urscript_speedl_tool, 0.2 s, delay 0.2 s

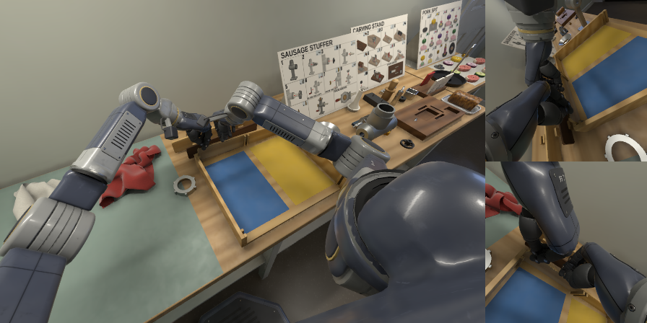R -65 476 505, -1 100 2, -51 -2 86, 0, tips 13 50 121, 20 45 123, 4 50 124, -12 51 122, -28 53 110. L -130 474 465, 1 100 3, -85 2 -52, 0, tips 14 -58 118, 21 -47 123, 4 -50 124, -12 -51 122, -27 -53 109. Base. Head -30 50. Camera 1438, 0 76 65, 100 0 0

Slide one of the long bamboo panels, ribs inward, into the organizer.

speedl(in_tool([-0.001, 0.010, 0.025, 0.00, 0.00, 0.00]), a=5) # right
rq_move(255) # right
set_thumb([0.000, 0.000, 0.000]) # right
set_index([0.000, 0.000, 0.000]) # right
set_middle([0.000, 0.000, 0.000]) # right
set_ring([0.000, 0.000, 0.000]) # right
set_little([0.000, 0.000, 0.000]) # right
speedl(in_tool([-0.003, -0.002, 0.020, 0.00, 0.00, 0.00]), a=5) # left
rq_move(255) # left
set_thumb([0.000, 0.000, 0.000]) # left
set_index([0.000, 0.000, 0.000]) # left
set_middle([0.000, 0.000, 0.000]) # left
set_ring([0.000, 0.000, 0.000]) # left
set_little([0.000, 0.000, 0.000]) # left
set_base([-0.002, 0.000, 0.00])
set_head([0.00, 0.00])
